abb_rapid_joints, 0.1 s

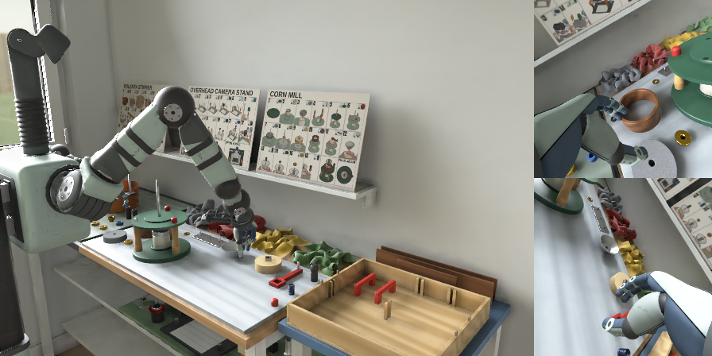R joints 150 31 -27 117 -26 -8 -65, 445 -343 139, 0 0 -100, 86 52 0, 36, tips 12 15 104, 20 63 105, 6 64 105, -8 34 55. L joints 130 97 50 129 49 7 -53, 415 304 138, 2 -39 -92, -100 -1 -2, 55, tips 12 -6 104, 20 -74 105, 6 -73 105, -8 -34 55. Torso joints 788. Base. Camera -376 -1211 657, 70 66 -25, 68 -73 -1
T_ROB_R: MoveAbsJ [150.3,31.0,-27.4,116.9,-25.7,-8.4,-64.6], vmax, fine, tool0;
T_ROB_R: g_MoveTo 35.5;
T_ROB_R: Set_thumb [12.3,15.4,104.4];
T_ROB_R: Set_index [20.0,63.4,105.2];
T_ROB_R: Set_middle [5.6,63.7,104.9];
T_ROB_R: Set_ring [-8.4,33.6,55.4];
T_ROB_L: MoveAbsJ [130.1,97.3,50.5,128.6,49.4,7.4,-53.0], vmax, fine, tool0;
T_ROB_L: g_MoveTo 55.3;
T_ROB_L: Set_thumb [12.2,-5.6,104.3];
T_ROB_L: Set_index [20.4,-73.6,105.3];
T_ROB_L: Set_middle [5.6,-73.5,105.1];
T_ROB_L: Set_ring [-8.4,-33.8,55.1];
Set_torso [787.7];
Set_base [0.0,0.0,0.0];

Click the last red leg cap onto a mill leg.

T_ROB_R: MoveAbsJ [149.1,35.4,-31.1,111.2,-26.8,-11.1,-65.1], vmax, fine, tool0;
T_ROB_R: g_MoveTo 36.3;
T_ROB_R: Set_thumb [12.4,14.6,104.4];
T_ROB_R: Set_index [20.0,64.4,105.2];
T_ROB_R: Set_middle [5.6,63.9,104.7];
T_ROB_R: Set_ring [-8.4,33.7,55.1];
T_ROB_L: MoveAbsJ [128.7,104.3,50.1,130.8,49.4,11.7,-51.2], vmax, fine, tool0;
T_ROB_L: g_MoveTo 58.3;
T_ROB_L: Set_thumb [12.2,-4.7,104.3];
T_ROB_L: Set_index [20.4,-74.6,105.3];
T_ROB_L: Set_middle [5.6,-74.5,105.1];
T_ROB_L: Set_ring [-8.4,-33.8,55.0];
